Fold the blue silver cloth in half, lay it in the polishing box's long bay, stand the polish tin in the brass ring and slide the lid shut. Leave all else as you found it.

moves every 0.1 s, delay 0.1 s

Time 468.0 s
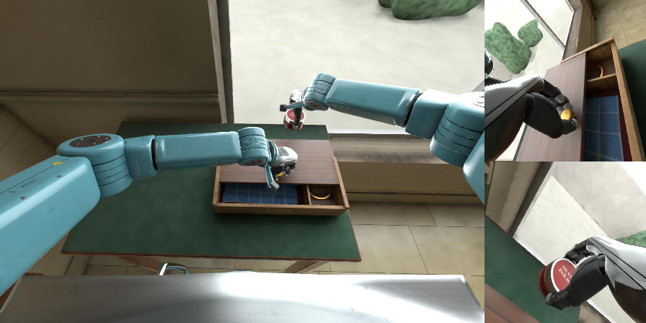C557 R542629381501600505502495600062t515508625i521585626m504586626e583557300 L525636328500600499417500444017t515470624i521438626m503436625e435575297 E500557

R524495484 L499499508
R521498482501500500500 L499499509
R519500480 L499499510
R518500477e525497484 L499499510
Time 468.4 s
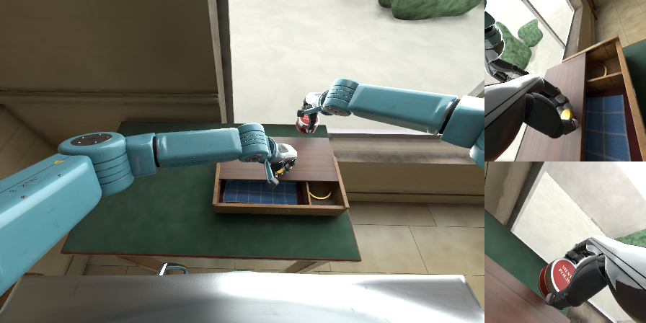C557 R552627374500600506502494600062t515508625i521585626m504586626e595555295 L525636331500600499417500444017t515470624i521438626m503437625e436575298 E500557

R516500474500500500500e524495484 L499499510
R513500473e522497483 L499499510
R508500473501500500500e519498483 L499499511
R504500472 L499499512
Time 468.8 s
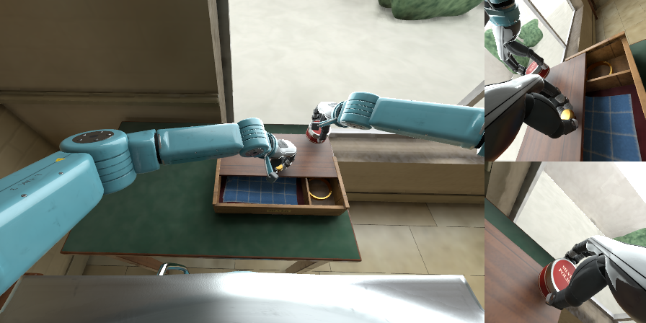C557 R558627363500600507502493600062t515508625i521585626m504586626e605554288 L525636334500600499417500444017t515470624i521438626m503437625e437574298 E500557

R501501471 L499499512
R500501469500500500500 L499499512
R499501468 L499499512
R499500468500500500500t502511500m500494499 L499500512
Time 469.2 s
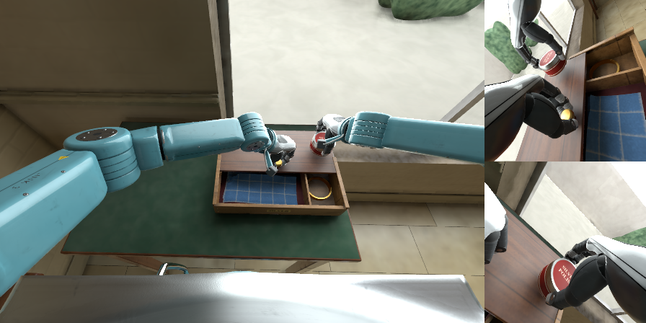C557 R559628350500600508502492600062t515508625i521585626m504586626e612554281 L525636338500600499417499444017t515470624i521438626m503437625e439573299 E500557

R499500470 L499500511
R499501471500500500500 L499500510
R499501473e508499489 L499500510
R499500476500500500500e507498491 L499500510
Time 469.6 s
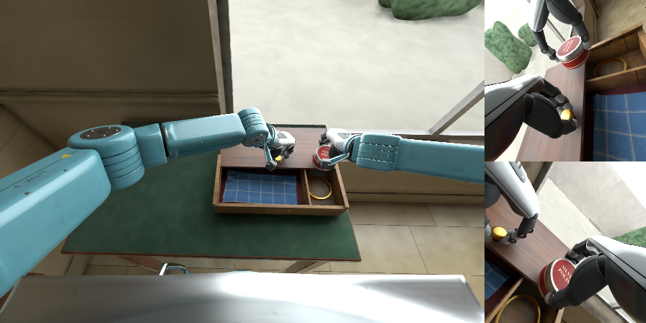C557 R559628337500600509502491600062t516508625i521585626m504585625e617555274 L525636342500600499417500444017t515470624i521438625m503437625e441572299 E500557

R499501480t499511499e506499492 L499500509
R499502483 L499499508
R499503487 L499499507
R500503491 L499500506
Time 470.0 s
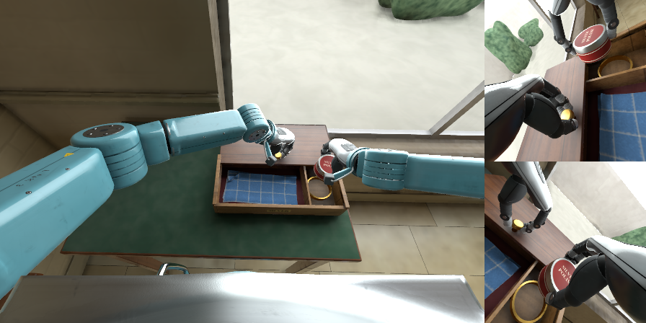C557 R558628329500600509502491600062t516508625i521585626m504585625e619555270 L525636345500600499417500444017t515470624i521438626m503437625e442571299 E500557

R500503493
R500504494
R500504495
R499504496
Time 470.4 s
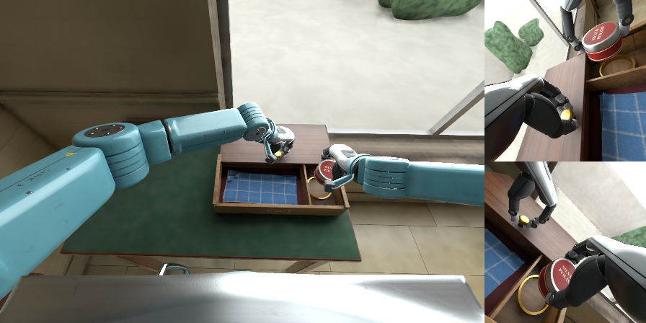C557 R559630326500600509502491600062t515508625i521585626m504585625e620556269 L525636346500600499417500444017t515470624i521438625m503437625e443571299 E500557

R499503497
R499503498
hold
hold
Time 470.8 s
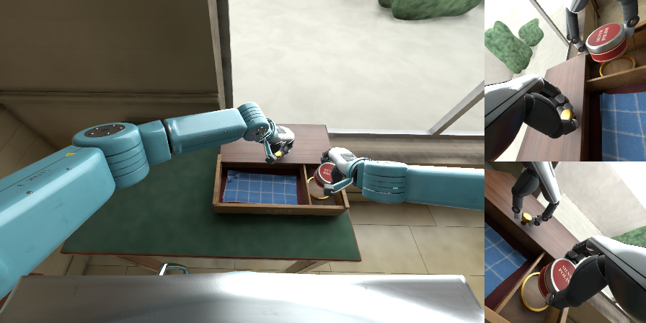C557 R558631325500600509502491600062t515508625i521585626m504585625e620557268 L525636346500600500417500444017t515470624i521438625m503437625e443571299 E500557

hold
R500502500
R500505499
R500508499
R499509500
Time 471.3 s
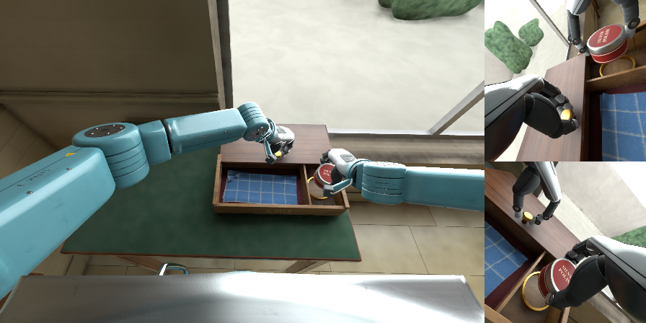C557 R558632325500600509502491600062t515508625i521585626m504585625e620557268 L525636346500600500417500444017t515470624i521438625m503437625e443571299 E500557

R499511500
R500512500
R500512500
R500512500
